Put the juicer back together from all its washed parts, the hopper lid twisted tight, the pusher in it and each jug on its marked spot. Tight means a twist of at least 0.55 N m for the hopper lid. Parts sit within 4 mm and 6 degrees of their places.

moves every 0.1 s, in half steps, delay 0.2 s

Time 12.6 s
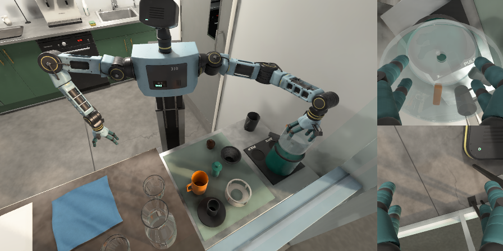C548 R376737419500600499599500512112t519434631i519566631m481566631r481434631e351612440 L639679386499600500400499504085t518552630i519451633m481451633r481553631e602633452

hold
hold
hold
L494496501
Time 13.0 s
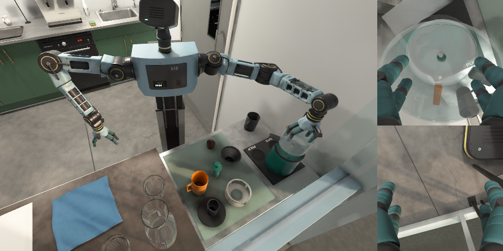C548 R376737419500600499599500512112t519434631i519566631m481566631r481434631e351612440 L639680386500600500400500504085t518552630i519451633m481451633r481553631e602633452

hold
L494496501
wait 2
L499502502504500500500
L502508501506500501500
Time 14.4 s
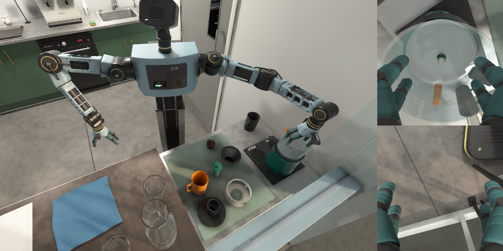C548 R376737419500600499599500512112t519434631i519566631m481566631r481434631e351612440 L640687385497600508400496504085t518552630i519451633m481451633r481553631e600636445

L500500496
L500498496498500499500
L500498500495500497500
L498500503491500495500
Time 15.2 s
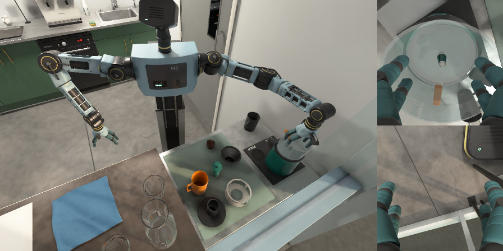C548 R376737420500600499599500512112t519434631i519566631m481566631r481434631e351612440 L640689385499600503400499504085t518553630i519451633m481451633r481554631e601636448

L497506505
L497504505
hold
hold
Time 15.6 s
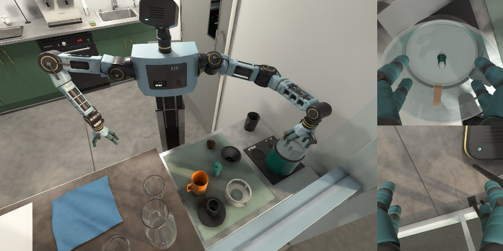C548 R376737420500600499599500512112t519434631i519566631m481566631r481434631e351612440 L640690385501600500400501504085t518553630i519451633m481451633r481554631e602636452

L498500503500500500500
hold
hold
hold
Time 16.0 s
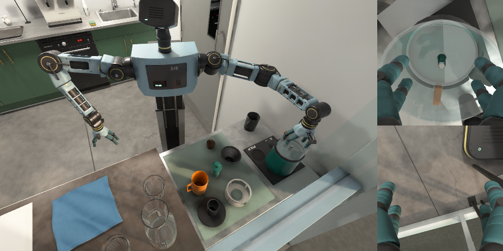C548 R376737419500600499599500512112t519434631i519566631m481566631r481434631e351612440 L639691385501600500400501504085t518553630i519451633m481451633r481554631e602636453

Lt501486501i500504498m500504498r500488500
L498498503
L498482503t501486501i500505498m500505498r500488500
L499454502t500488500i500509499m500509499r500488500
L494430499t500495500i500510500m500511500r500489500
L484422492t500495500i500511500m500511500r500495500
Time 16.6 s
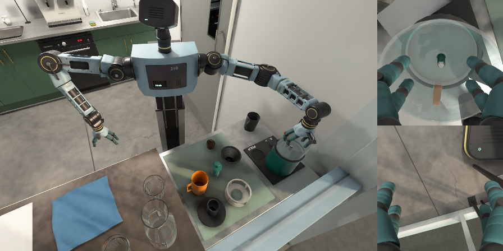C548 R376737420500600499599500512112t519434631i519566631m481566631r481434631e351612440 L639689386501600500400501504068t519539631i519455632m481455631r481543631e602635453

L462428481500504500500t500498500i500505500m500505500r500495500
L437444466500510500500i500504500m500504500
L414468449500520500500t500488498i500517497m500518497r500481497
L399492438502530501500t500499500i500502500m500502500r500498500
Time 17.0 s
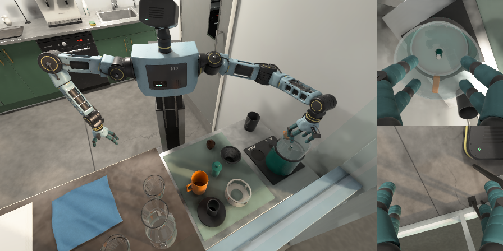C548 R376737420500600499599500512112t519434631i519566631m481566631r481434631e351612440 L636677384501600500400501505053t519533631i519465631m481465631r481535631e602633451

L392512431501538503500t500502500i500499500r500502500
L390524430501544503500e483516452
L392530431499544502500
L394534432499546502500
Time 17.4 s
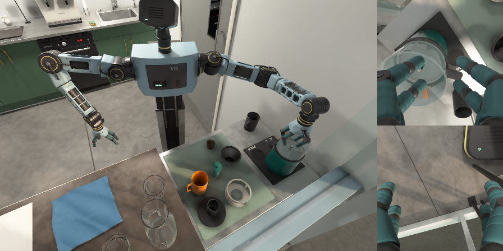C548 R376737419500600499599500512112t519434631i519566631m481566631r481434631e351612440 L619676373501600500403501523046t519531631i519469631m481470631r481530631e600636444

L393540434499546502500
L394546435499546502500
L396550436499546502500
L399554438499544502500
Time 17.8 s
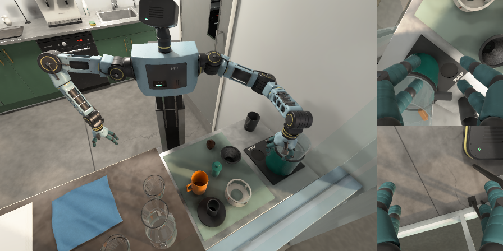C548 R376737420500600499599500512112t519434631i519566631m481566631r481434631e351612440 L601682361500600500413500549049t519533631i519467631m481467631r481533631e595640434

L401558439499544502500
L402564438499544502500
L406572440499542502500
L412578444500538500500
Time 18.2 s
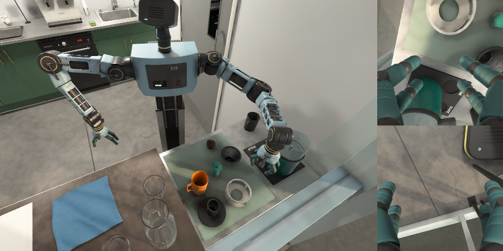C548 R376737419500600499599500512112t519434631i519566631m481566631r481434631e351612440 L583692349500600501428499570050t519533631i519467631m481467631r481533631e587645424

L425580454498528499500
L441578466497518501500e452520463
L461568479497510501500
L480550490
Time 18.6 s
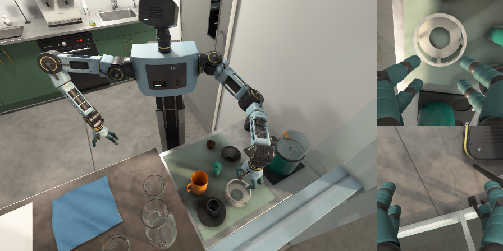C548 R375737419500600499599500512112t519434631i519566631m481566631r481434631e351612440 L569705340500600502445498583050t519533631i519467631m481467631r481533631e576649415

L493530496
hold
L501506503
hold
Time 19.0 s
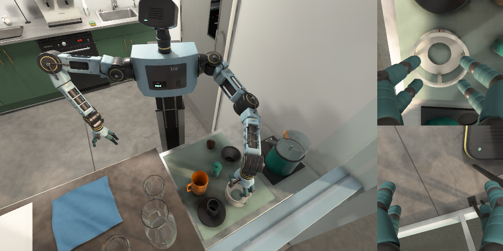C548 R376737419500600499599500512112t519434631i519566631m481566631r481434631e351612440 L565714337499600501447499585050t519533631i519467631m481467631r481533631e573651413

hold
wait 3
L505500503
hold
hold
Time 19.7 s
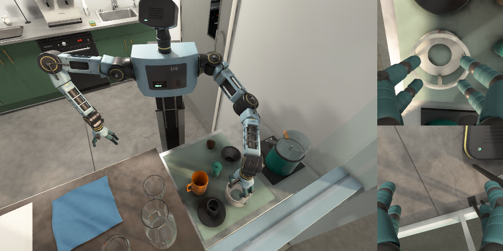C548 R376737419500600499599500512112t519434631i519566631m481566631r481434631e351612440 L565714337499600501447499585050t519533631i519467631m481467631r481533631e573651413

hold
L511520509
L518540513
L520560513
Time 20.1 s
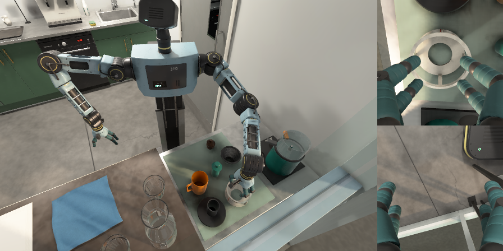C548 R376737419500600499599500512112t519434631i519566631m481566631r481434631e351612440 L565714337499600501447499585050t519533631i519467631m481467631r481533631e573652413

L515564509
L509562505
L505552503498500499500
L502534504
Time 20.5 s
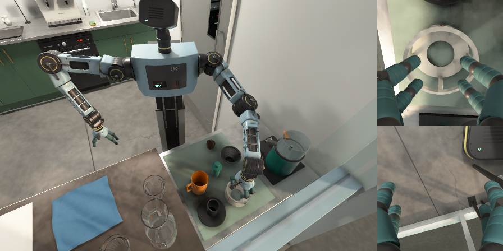C548 R376737419500600499599500512112t519434631i519566631m481566631r481434631e351612440 L568724339499600501447499585050t519533631i519467631m481467631r481533631e571655414

hold
hold
hold
hold
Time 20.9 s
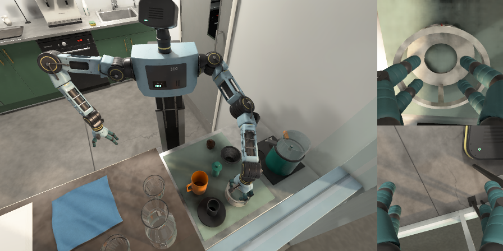C548 R375737419501600499599500512112t519434631i519566631m481566631r481434631e351612440 L568730339500600501447499585050t519533631i519467631m481467631r481533631e570657414

Lt500508500i500490500m500490500r500510500
Lt500514500i500483500m500483500r500515500
Lr500514500
hold
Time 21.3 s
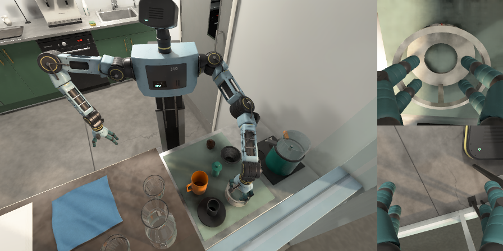C548 R375737419500600499599500512112t519434631i519566631m481566631r481434631e351612440 L568730339500600500447500585063t519540631i519460632m481460632r481540631e570657414

Lt500506500i500489499m500490499r500508500
Lt500510499i500484497m500484497r500513499
Lt499514499i500480496m500480496r500516498
Lt499517498r500520497
Lt499521496r500520496
Lt499524495
hold
L501500503
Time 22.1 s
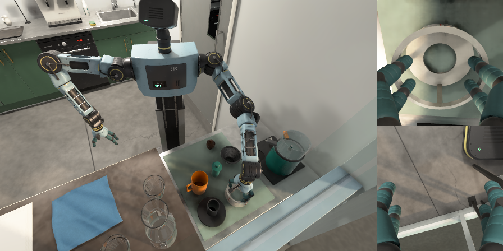C548 R375737419500600499599500512112t519434631i519566631m481566631r481434631e351612440 L568730339499600500447499585071t518544632i519457632m481456632r481544632e570657414

hold
hold
L502474504
L504446505
L515410509
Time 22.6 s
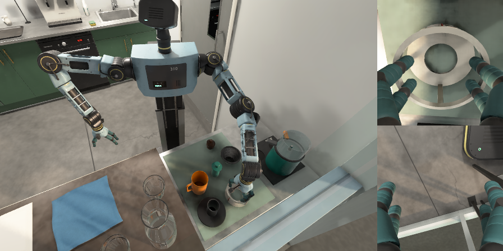C548 R375737419500600499599500512112t519434631i519566631m481566631r481434631e351612440 L568729339500600500447499585071t517546632i519458632m481458632r481546631e570656414

L523388519
L538376530500502500500
L550372540e561452535
L563378546502504501500
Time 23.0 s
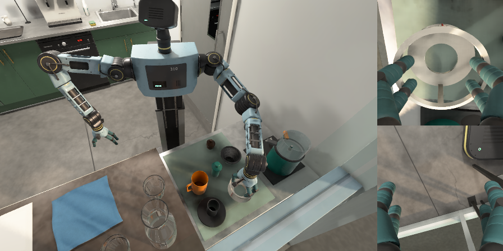C548 R376737419501600499599500512112t519434631i519566631m481566631r481434631e351612440 L572712341500600500447500585071t517546632i519459632m481458632r481546631e579652418

L570384550
L574390552502504501500
L578394553502504501500
L583402556
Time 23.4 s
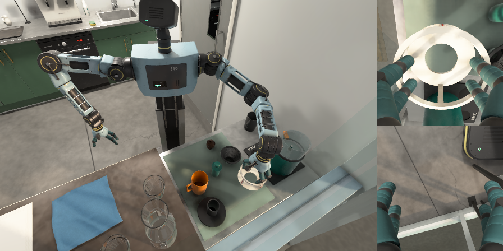C548 R376737419500600499599500512112t519434631i519566631m481566631r481434631e351612440 L583692349500600499449501586072t517546632i519459632m481458632r481546631e589644426

L588408559502504501500
L591414563
L596420566502504501500
L599426568
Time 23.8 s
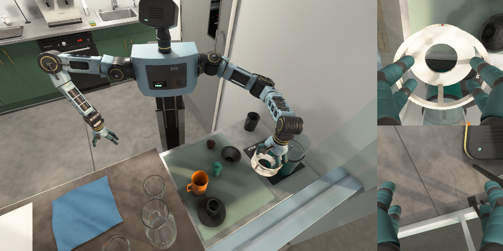C548 R376737419500600499599500512112t519434631i519566631m481566631r481434631e351612440 L597676358499600500451500587072t517547632i519459632m481458632r481546631e595638434

L603434573501504498500
L605442574501504498500
L608454576501504498500
L610472577
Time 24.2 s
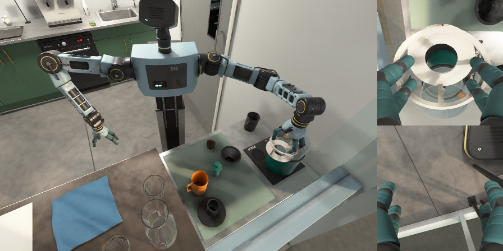C548 R376737419500600499599500512112t519434631i519566631m481566631r481434631e351612440 L615665370500600500453500588072t517547632i519459632m481458632r481546631e599633441

L608490576500502500500
L591516565
L570534550
L544542532
